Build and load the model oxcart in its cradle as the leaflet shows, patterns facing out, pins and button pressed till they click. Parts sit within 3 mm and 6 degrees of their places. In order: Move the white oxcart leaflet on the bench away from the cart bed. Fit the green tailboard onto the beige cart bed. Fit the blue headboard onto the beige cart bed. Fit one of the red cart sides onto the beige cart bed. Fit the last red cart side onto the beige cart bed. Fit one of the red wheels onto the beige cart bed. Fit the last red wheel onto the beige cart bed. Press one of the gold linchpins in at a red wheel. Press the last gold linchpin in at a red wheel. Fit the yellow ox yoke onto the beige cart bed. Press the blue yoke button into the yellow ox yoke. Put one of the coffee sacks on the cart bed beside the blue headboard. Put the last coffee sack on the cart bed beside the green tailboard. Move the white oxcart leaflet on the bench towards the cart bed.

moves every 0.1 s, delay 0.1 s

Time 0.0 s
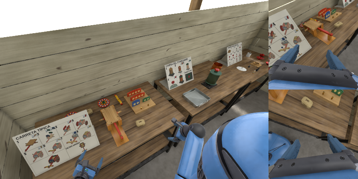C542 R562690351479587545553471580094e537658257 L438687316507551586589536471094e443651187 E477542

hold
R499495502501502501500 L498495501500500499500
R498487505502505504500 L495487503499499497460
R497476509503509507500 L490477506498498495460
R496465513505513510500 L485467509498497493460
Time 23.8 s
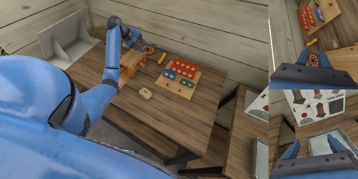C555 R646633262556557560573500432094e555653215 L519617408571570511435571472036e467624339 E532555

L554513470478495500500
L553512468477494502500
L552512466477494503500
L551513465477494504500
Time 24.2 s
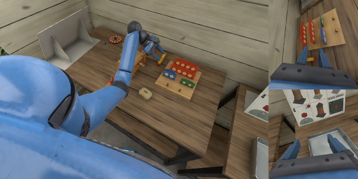C555 R646633262556557560573500432094e555653215 L543623394570571492438555444036e478624336 E532555

L549513464477494506500
L546512463477494507500
L541511464479494508500
L534510468482495508500
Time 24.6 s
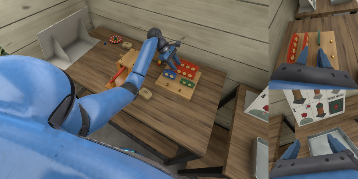C555 R646633262556557560573500432094e555653215 L564629378565571473441525423036e490623332 E532555

L525508475487496507500
L516505483491497505500
L508502492
L502500498499500500500
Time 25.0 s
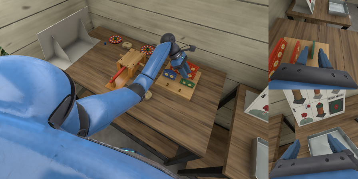C555 R646633262556557560573500432094e555653215 L576633366559571461444501417036e497621329 E532555

hold
hold
hold
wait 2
L503506498
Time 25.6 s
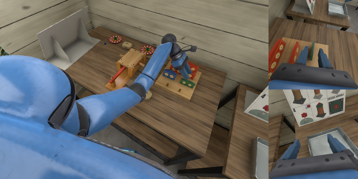C555 R646633262556557560573500432094e555653215 L576633365559571461444500417036e498621329 E532555

L506512495
L507515494
L508515495
L507514495
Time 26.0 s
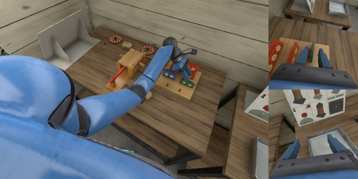C555 R646633262556557560573500432094e555653215 L579638364559571461444500417036e498622327 E532555

L505513496
L504512497
L504510497
L503505498
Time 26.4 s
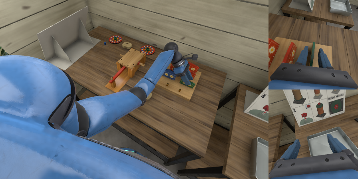C555 R646633262556557560573500432094e555653215 L581644362559571461444500417036e498624325 E532555

hold
hold
L499500500500500500464
hold
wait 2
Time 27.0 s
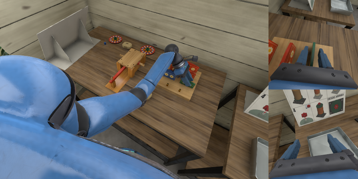C555 R646633262556557560573500432094e555653215 L582645361559571461444500417036e498624325 E532555

hold
hold
hold
hold
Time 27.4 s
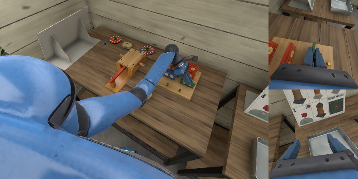C555 R646633262556557560573500432094e555653215 L582645361559571461444500417011e498624325 E532555

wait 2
L500494500
L501487500
L502484501
L505482501
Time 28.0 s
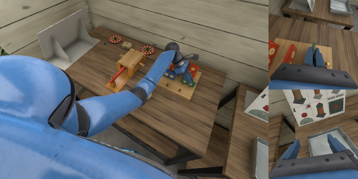C555 R646633262556557560573500432094e555653215 L582642361559571461444500417011e499623325 E532555

L511475503
L516469505
L515466508
L512468510
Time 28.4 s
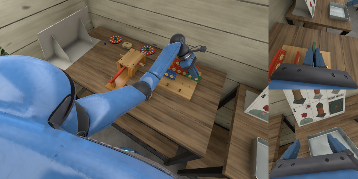C555 R646633262556557560573500432094e555653215 L587630363558571460444500417011e503617328 E532555

L507477511502501499500
L502487510505503499500
L498495511508505499500
L496500513512507500500
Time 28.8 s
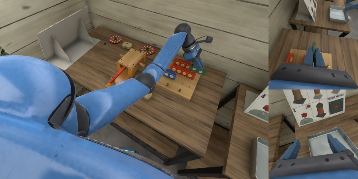C555 R646633262556557560573500432094e555653215 L590622368558572462441505419011e507608333 E532555

L493502517517511500500
L490503521521515500500
L488503524522518501500
L486502526523519503500
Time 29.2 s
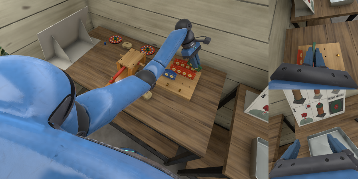C555 R646633262556557560573500432094e555653215 L587623376552581472427525436011e508604335 E532555

L484502527523520504500
L483502527522521505500
L481502526520522506500
L479501526519522507500
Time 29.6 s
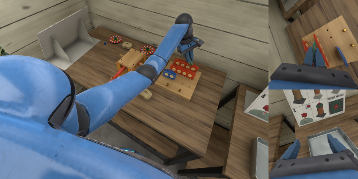C555 R646633262556557560573500432094e555653215 L580624388541590487411536473011e508599337 E532555

L478501525519523508500
L477500525518524509500
L476500524516524511500
L475500524515524512500
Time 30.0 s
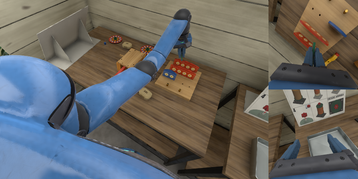C555 R646633262556557560573500432094e555653215 L570624400527596501405527516011e508595340 E532555

L474498524513524512500
L473498523512524513500
L472497521511525515500
L472497520510525516500
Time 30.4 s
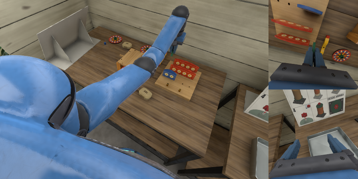C555 R646633262556557560573500432094e555653215 L558624411511598513415502553011e507592342 E532555

L471496520508525516500
L471495519506524517500
L470494518505524518500
L469494517503524519500
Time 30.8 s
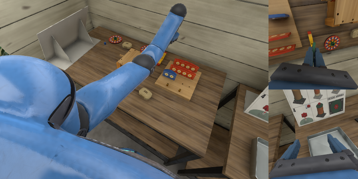C555 R646633262556557560573500432094e555653215 L546622420493597524444477580011e506590343 E532555

L469494516502524520500
L469493514501523520500
L469493513499522520500
L469492512497522521500
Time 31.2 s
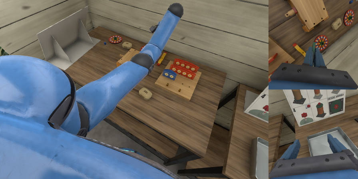C555 R646633262556557560573500432094e555653215 L532619427475591532485464592011e504590345 E532555

L469492510495522522500
L470492509494521522500
L470491507493519522500
L471491505492518522500
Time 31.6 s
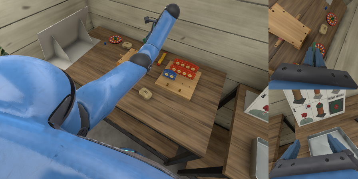C555 R646633262556557560573500432094e555653215 L518616432457583537527473592011e503590346 E532555

L476493504492515519500
L480494502493512515500
L485496501495508511500
L490498500497505507500
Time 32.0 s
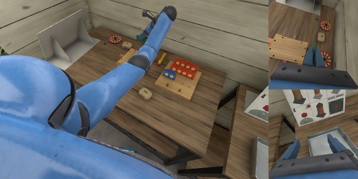C555 R646633262556557560573500432094e555653215 L508613434445574539551493586011e501593346 E532555

L492501500497503505500
L491506499498502504500
L490514495499502502500
L491522492
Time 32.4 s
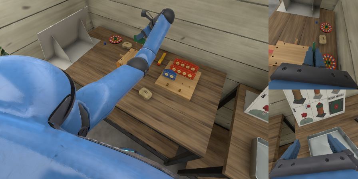C555 R646633262556557560573500432094e555653215 L504615433441571539555500583011e500595345 E532555

L494522490
L497517490
L499509493
hold
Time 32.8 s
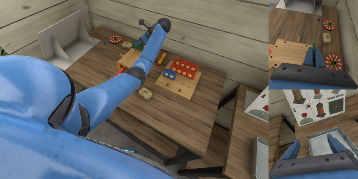C555 R646633262556557560573500432094e555653215 L502623429441571539556500583011e497606341 E532555

L500500500
L500500500
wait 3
L500501500
L500503500
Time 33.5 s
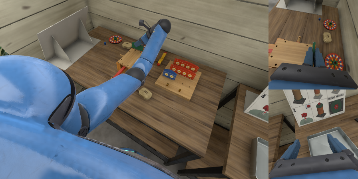C555 R646633262556557560573500432094e555653215 L502624429441571539556500583011e497607341 E532555

L500504500
L500504500
L500504500
L500504500
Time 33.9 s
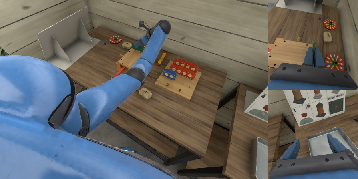C555 R646633262556557560573500432094e555653215 L502625429441571539556500583011e497607341 E532555

L500504500
L500505500
L500504500
L500504500
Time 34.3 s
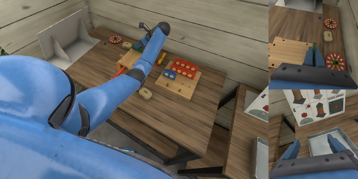C555 R646633262556557560573500432094e555653215 L502627429441571539556500583011e497608340 E532555

L500504499
hold
hold
hold
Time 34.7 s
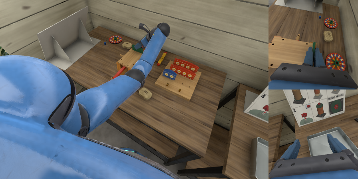C555 R646633262556557560573500432094e555653215 L502628429441571540556499583011e497608340 E532555

L500501500
L500500500499500500517
hold
hold
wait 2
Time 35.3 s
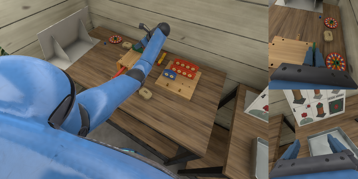C555 R646633262556557560573500432094e555653215 L502628429441571539556500583017e497608340 E532555

hold
hold
hold
hold
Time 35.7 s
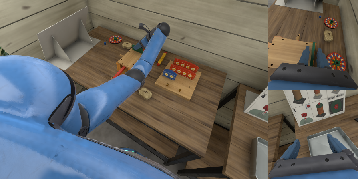C555 R646633262556557560573500432094e555653215 L502629429441571539556500583028e497608340 E532555

R503493504500497500500 L503492498
R506484510499493500460 L506483495
R508476520498489501460 L509478494501500500500
R507472531498485501460 L508477495502498499500
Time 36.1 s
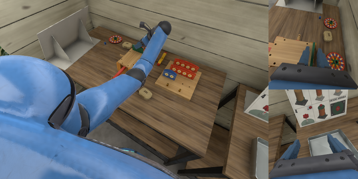C555 R647630264553558562576500435094e561653216 L503625428441571539556500583028e498607340 E532555

R501470543498482501500 L503484499505493494500
R494472553498480501500 L497492502509488489500
R488476557499479500460 L491495504512484485500
R482481558499480500469 L489495505514480483500
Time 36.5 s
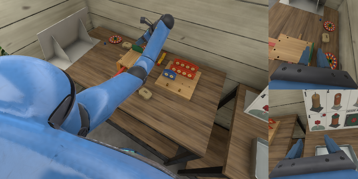C555 R648618283534561572591499458067e582645225 L505618428444573539547489588028e498604341 E532555

R478486558499481500500 L490495505515479483500
R475489557499481500500 L490495504514479483500
R471492556500481500500 L490495503513478482500
R468494555500481501500 L490495503514478482500
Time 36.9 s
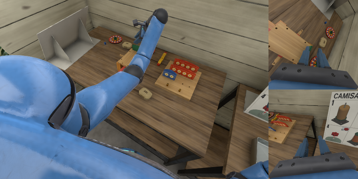C555 R640611309511562577599499487036e591638239 L501616430452579539511461592028e494605343 E532555

R466496553500482501500 L489495503513478482500
R463497552501482500500 L489495503512478482500
R460498550501482500500 L489494502512478482500
R458500547501483500500 L489494501512477482500
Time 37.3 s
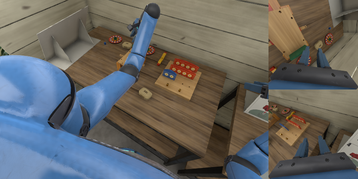C555 R625609333488563577599500515036e591631252 L496614431462583540468447579028e489606345 E532555

R456502545501483500500 L489494501511477482500
R454504543501483501500 L489494501510477482500
R452505541501483501500 L489494500510477482500
R451507538501484501500 L489495500510477482500
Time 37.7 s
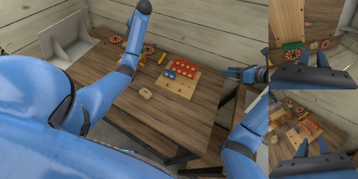C555 R606610354468562571591500541036e587625265 L491611432471586542430451551028e485607346 E532555

R449510535501484501500 L489495499509477481500
R447513532502483501500 L489494499508477481500
R446517527502483501500 L489493499508477481500
R447521522502484501500 L489494498508477481500
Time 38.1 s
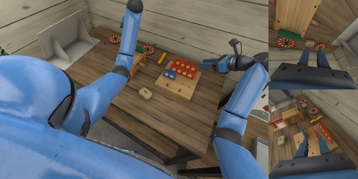C555 R584614370449561561577501563036e580620275 L486609432481587546406471516028e479610347 E532555

R452525515502485501500 L489494497507477481500
R460526508502487502500 L489494497506477480500
R472522502501491502500 L489494497506477480500
R482516498500494501500 L489494496506477480500
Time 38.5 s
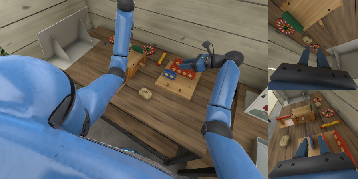C555 R563624378435558549561500580036e573619280 L482606431490586549402501479028e474612347 E532555

R491508498501497500500 L490493495505477479500
L489493495505478479500
R500500500500500500500 L489494496505478479500
L489494496504478479500
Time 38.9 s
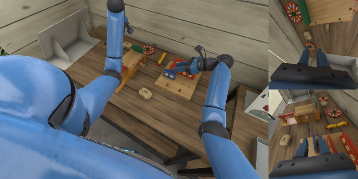C555 R558628378432557546556500583036e571620280 L477603429499584554421533449028e468615346 E532555

L489494495503478478500
L490494494502478478500
L489494494502478478500
L489494494502479478500
